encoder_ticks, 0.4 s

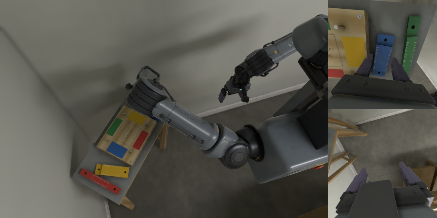R joints 110 1 -89 112 -84 19 -158, 314 63 195, 0 0 -100, 0 -100 0, 94. L joints -45 135 8 104 -40 19 -6, 451 451 54, 0 0 -100, 64 -77 0, 53. Torso joints 479. Base. Camera -110 548 1132, 43 -15 -89, -28 -96 3
3296,2061,1036,3320,1095,2262,249,94,1540,3578,2139,3227,1597,2270,1983,53,479,0,0,2048

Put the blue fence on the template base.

3296,2061,1036,3321,1095,2262,249,94,1517,3578,2145,3221,1607,2261,1988,54,479,0,0,2048
